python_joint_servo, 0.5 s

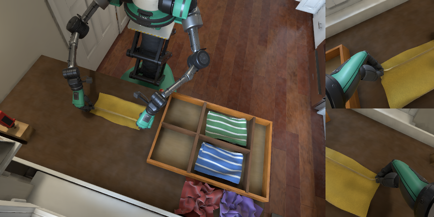R joints 64 29 -51 70 59 -65 32, 644 -123 770, -24 34 -91, 97 7 -23, 0, tips 14 45 125, 21 52 126, 5 51 127, -12 47 122, -28 49 109. L joints 64 34 -52 71 63 -64 30, 641 153 770, -24 -34 -91, -97 7 23, 0, tips 14 -42 124, 19 -53 126, 2 -49 126, -12 -47 122, -27 -49 109. Torso joints 191. Base. Camera 1050 348 1764, -47 -8 -88, -30 95 7
right.servo_j([1.112, 0.511, -0.884, 1.226, 1.035, -1.133, 0.558])
right.gripper.move(0.000)
right.move_thumb(0.014, 0.045, 0.125)
right.move_index(0.021, 0.052, 0.126)
right.move_middle(0.005, 0.051, 0.127)
right.move_ring(-0.012, 0.047, 0.122)
right.move_little(-0.028, 0.049, 0.109)
left.servo_j([1.120, 0.586, -0.910, 1.241, 1.107, -1.113, 0.526])
left.gripper.move(0.000)
left.move_thumb(0.014, -0.042, 0.124)
left.move_index(0.019, -0.053, 0.126)
left.move_middle(0.002, -0.049, 0.126)
left.move_ring(-0.012, -0.047, 0.122)
left.move_little(-0.027, -0.049, 0.109)
torso.move(0.191)
base.move(0.000, 0.000, 0.000)

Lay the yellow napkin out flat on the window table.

right.servo_j([1.154, 0.453, -0.891, 1.101, 1.066, -1.168, 0.500])
right.move_thumb(0.018, 0.075, 0.111)
right.move_index(0.019, 0.032, 0.117)
right.move_middle(0.005, 0.041, 0.121)
right.move_ring(-0.012, 0.048, 0.122)
left.servo_j([1.152, 0.537, -0.915, 1.137, 1.136, -1.147, 0.474])
left.move_thumb(0.019, -0.071, 0.110)
left.move_index(0.020, -0.034, 0.118)
left.move_middle(0.005, -0.038, 0.121)
